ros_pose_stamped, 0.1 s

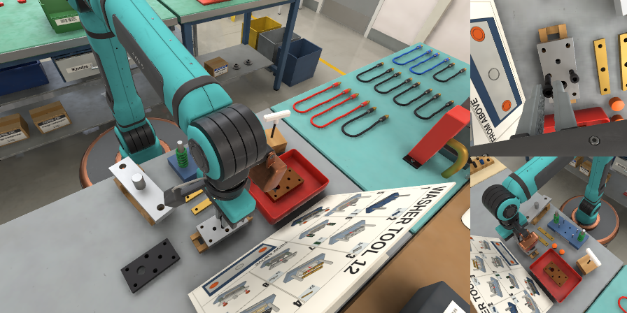R 706 56 109, 0 0 -100, -100 -9 0, 12. Camera 892 -63 575, -51 37 -77, 52 85 6
pose: {position: {x: 0.7059, y: 0.0561, z: 0.1092}, orientation: {x: -0.739, y: 0.673, z: -0.001, w: 0.002}}
gripper: {position: 0.0119}

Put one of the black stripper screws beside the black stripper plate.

pose: {position: {x: 0.7050, y: 0.0144, z: 0.1110}, orientation: {x: -0.742, y: 0.670, z: 0.000, w: 0.000}}
gripper: {position: 0.0000}
